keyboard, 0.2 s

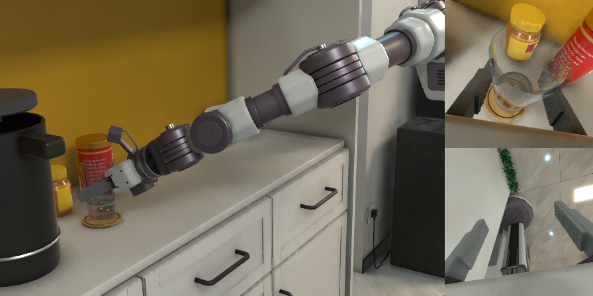R 286 238 1897, 0 100 0, 57 0 82, 104. L -270 422 1134, -81 47 36, 40 0 91, 63. Camera 484, -1 29 96, 100 3 0

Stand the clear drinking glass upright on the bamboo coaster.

L> f3 x14
